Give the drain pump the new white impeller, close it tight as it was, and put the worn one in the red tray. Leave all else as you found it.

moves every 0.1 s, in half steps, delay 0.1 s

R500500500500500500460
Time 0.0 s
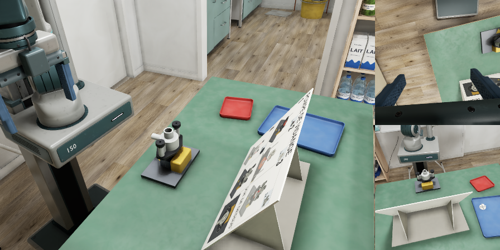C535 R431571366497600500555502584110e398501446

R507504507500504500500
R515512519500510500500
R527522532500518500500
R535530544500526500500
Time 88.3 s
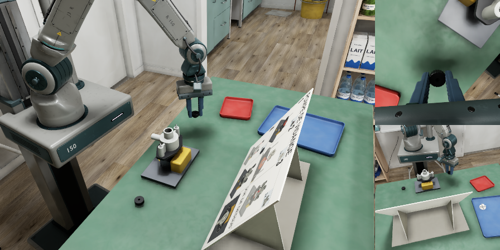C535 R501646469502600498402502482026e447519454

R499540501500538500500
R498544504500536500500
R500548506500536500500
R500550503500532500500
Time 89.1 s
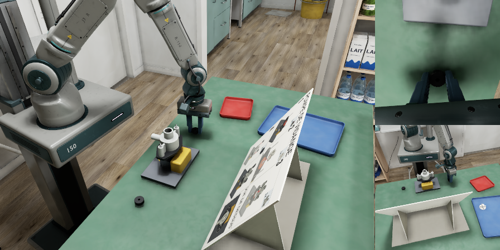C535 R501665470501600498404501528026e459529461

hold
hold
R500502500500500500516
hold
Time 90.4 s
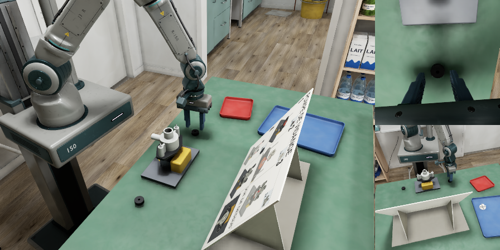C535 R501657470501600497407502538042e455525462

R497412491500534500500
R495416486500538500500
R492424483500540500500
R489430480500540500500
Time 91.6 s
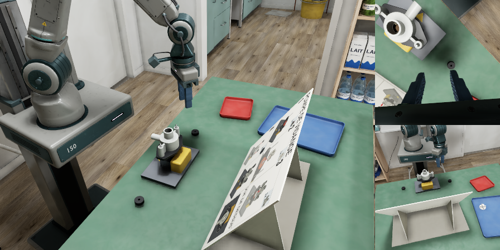C535 R492624454499600498465502594042e427507461

R476500454500538500500
R477500455500540500500
R474498455500540500500
R476496457500540500500
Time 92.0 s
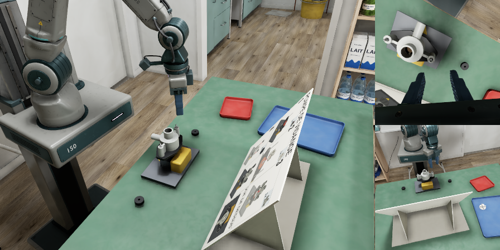C535 R487624445498600498493502600042e424506459

R477498458500538500500
R476500457500540500500
R477504458500538500500
R483512464500534500500
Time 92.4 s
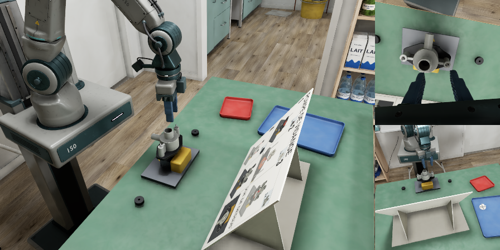C535 R482624436498600499521501598042e421505458

R488522476499528501500
R492528486499522501500
R494526497500514500500
R497518500
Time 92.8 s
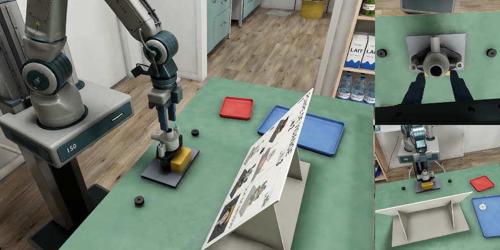C535 R479628432497600499539502592042e423506456

hold
hold
hold
R500504497
R500512497
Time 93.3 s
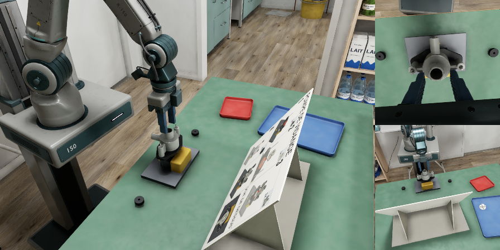C535 R479630432498600499540502592042e425506456

R500520497
R499524499
R500524500
R500522500
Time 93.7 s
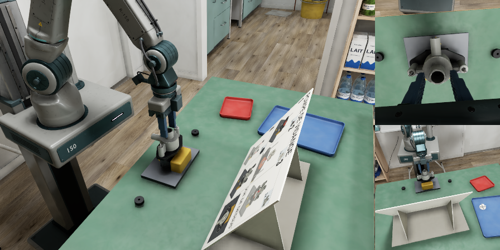C535 R479634431498600499540502592042e428507455

R500518500
R500512500
R500506500
hold
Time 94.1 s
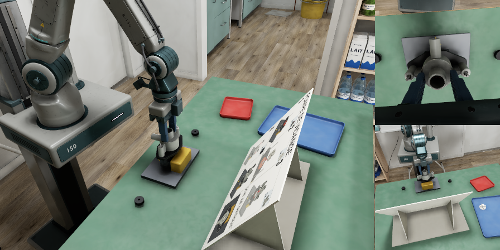C535 R479637432498600499540502592042e431509454

hold
hold
R500500500500500500460
R500500500500500500460
R500500500500500500460
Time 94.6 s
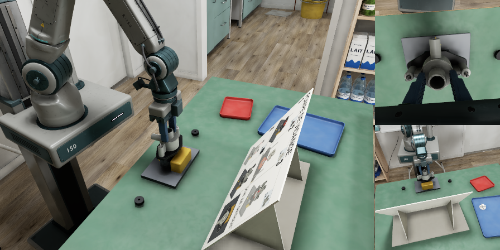C535 R479638432498600499540502592028e431509454

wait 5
R499494499
R500490497
R500482497
R501478499
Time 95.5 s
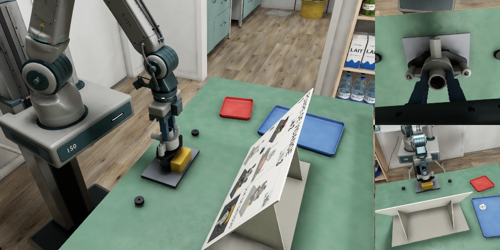C535 R479637431498600499540502592028e430509455

R501472501
R501470501
R500470500
R500472500
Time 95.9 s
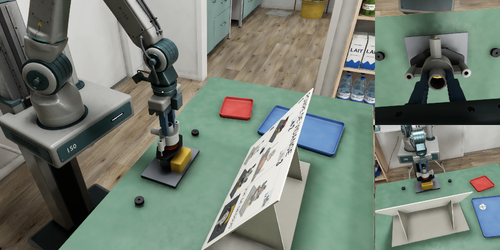C535 R479631431498600499540502592028e426507455

R500472500
R499472501
R497474500
R499478499
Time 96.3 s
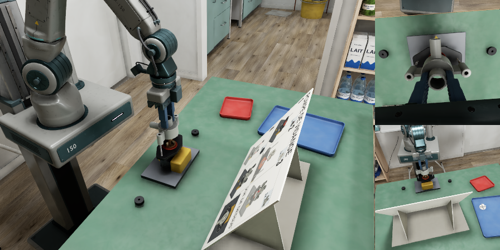C535 R479626431498600499540502592028e422505456

R500484497
R500490497
hold
R500498500
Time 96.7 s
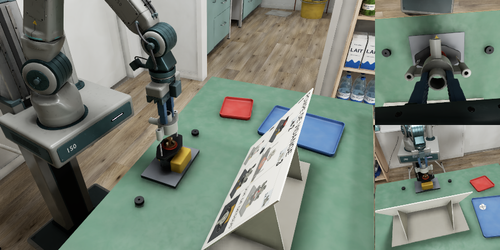C535 R479622431498600499540502592028e419504457

hold
hold
R513500507
R528502515
R543502525e532510514
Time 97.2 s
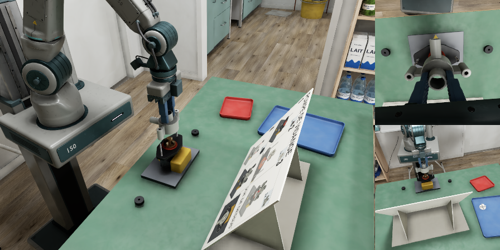C535 R481622432498600499540502592028e420504457

R554502531
R564500536
R570500539
R572500542
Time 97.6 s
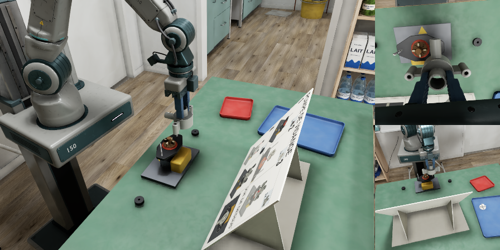C535 R492622438497600499540502592028e427507459

R574500543
R574500543
R572500545
R569508542
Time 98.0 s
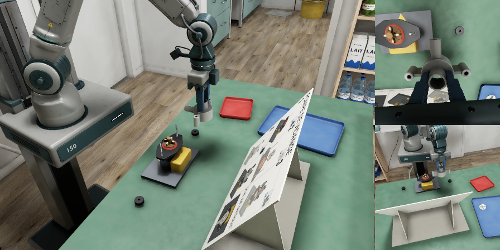C535 R508622447497600499540502592028e437512462

R567522536
R554544526
R541562517
R528572512
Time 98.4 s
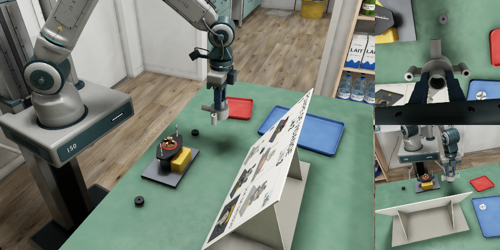C535 R520629454497600499540502592028e448519465

R524576511
R518580508
R514580503
R507572502
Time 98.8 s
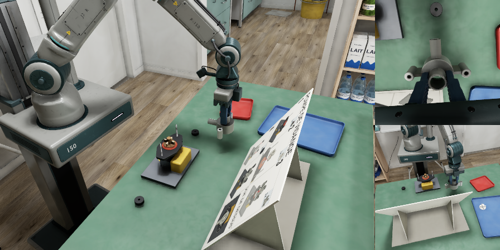C535 R525645456497600499540502592028e458528466

R501562501
R499544501
R499530499
R499514499
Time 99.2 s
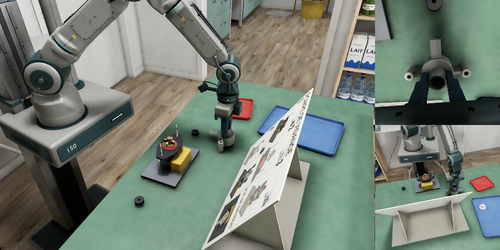C535 R526656456498600499540502592028e464535465

hold
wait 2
R500500500
R501502501
hold
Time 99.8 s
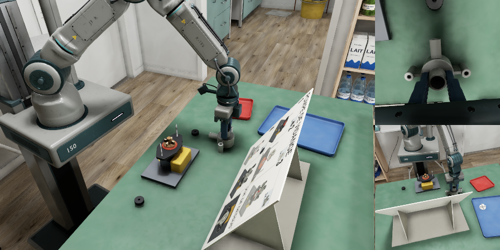C535 R525658456498600499540502592028e465536465

R500502500
hold
hold
R500500500500500500514
hold
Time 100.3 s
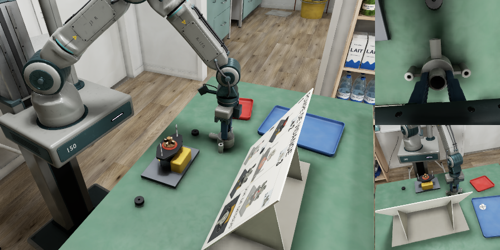C535 R526658456498600499540502592028e465536465

hold
hold
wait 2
R497482500
R497464500
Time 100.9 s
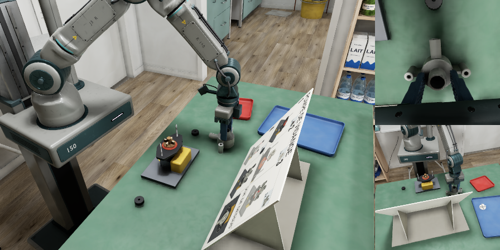C535 R526658456498600499540502592042e465536465

R500442500
R500430500
R489420494
R474416486
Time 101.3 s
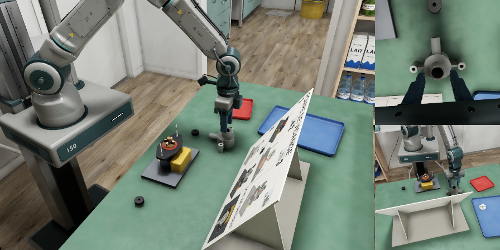C535 R525648456498600499540502592042e461530466

R461416479
R454424475
R441444470
R429468462
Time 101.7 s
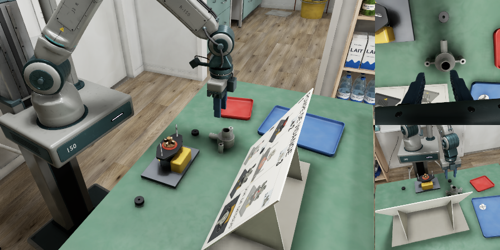C535 R518631453498600499540501592042e449520464

R419488458
R418498456
R418500456
R421500454
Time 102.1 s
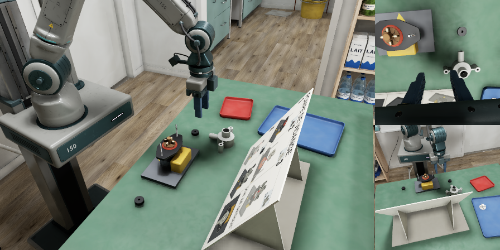C535 R503627445498600499540501592042e437512461

R418498454
R419500455
R432508463
R450520473
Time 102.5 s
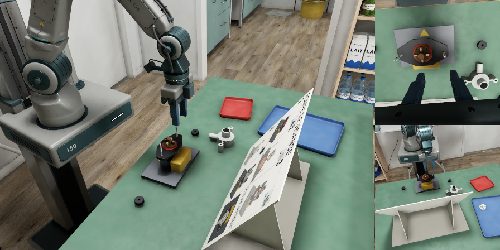C535 R486627435498600499540501592042e427507457

R475528485
R489528494
R499518499
R500508500
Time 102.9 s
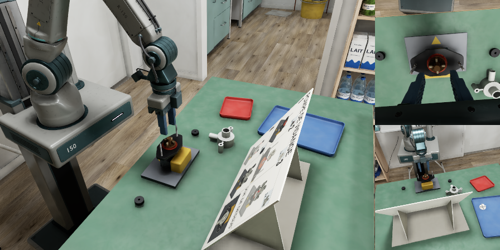C535 R479632432498600499540501592042e426507455

hold
hold
R500506500500500500482
R500512500e513506505
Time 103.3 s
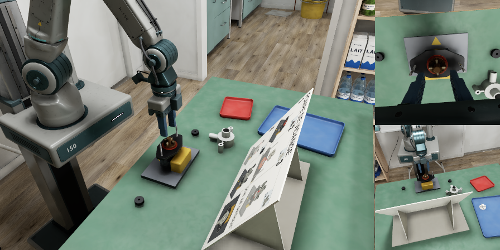C535 R479633432498600499540502592039e427507455

R500522497
R501526499
R499528499500502500500
R500524500
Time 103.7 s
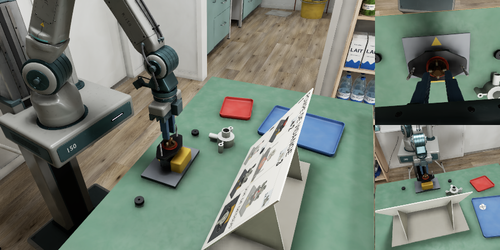C535 R479637431498600499540502592024e430509455

R500518500
R503512500
R500506500
R500502500
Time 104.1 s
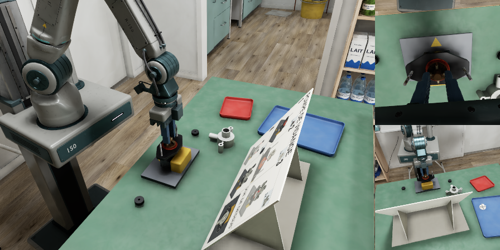C535 R479641431498600499541502591024e434510454

hold
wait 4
R500500500500500500476
hold
hold
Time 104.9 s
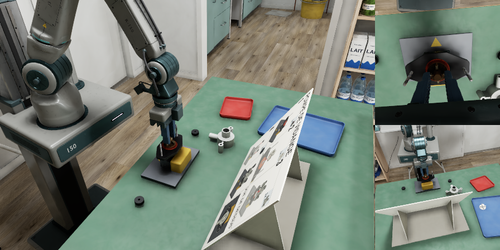C535 R479641431498600499541502591013e434510454

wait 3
R500500503
R500498503
R500496503
R500492503
R501488504
R501486501
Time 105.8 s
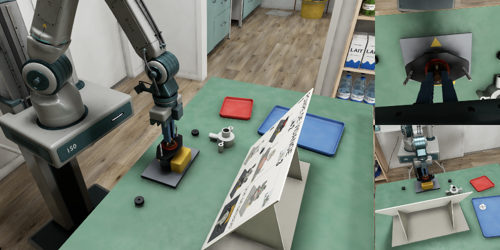C535 R479640431498600499541502591012e434510455

R501490501
R500490503
hold
R500494500
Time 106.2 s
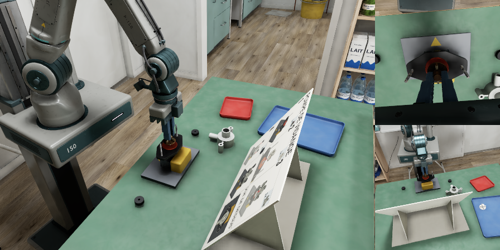C535 R479638432498600499541502591012e432509455

hold
hold
hold
R499490501
R499476501
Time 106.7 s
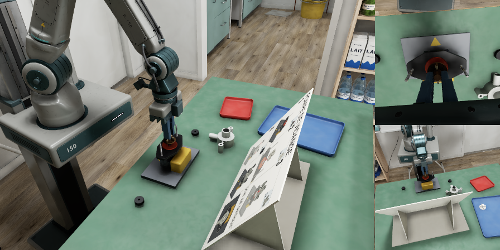C535 R479638432498600499541502591012e431509455

R499462501
R501456501
R514458515
R526464528
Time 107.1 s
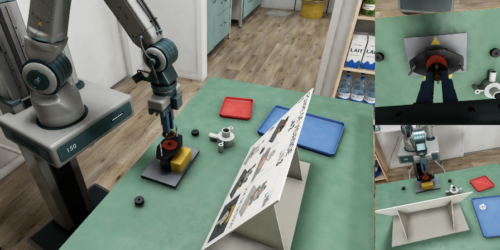C535 R479631432498600499541502591012e426507456

R533478535
R532492533
R523498525
R517498515
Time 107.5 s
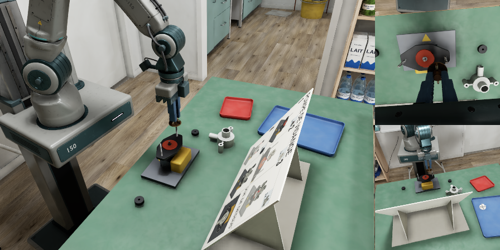C535 R485626438497600499541502591012e426506459

R508498506
hold
hold
hold
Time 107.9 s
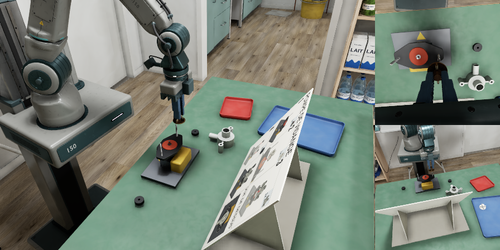C535 R487626440498600499541502591012e427507459

R510500513
R520502527
R534506545
R544508555
R553508565
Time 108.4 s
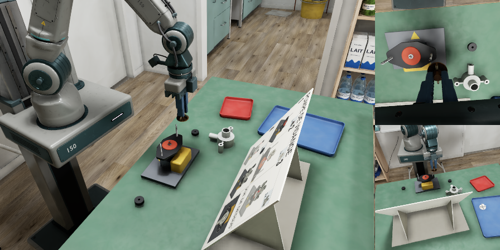C535 R491626445498600499541502591012e429508461

R560506570
R563504575
R563502575
R563502575
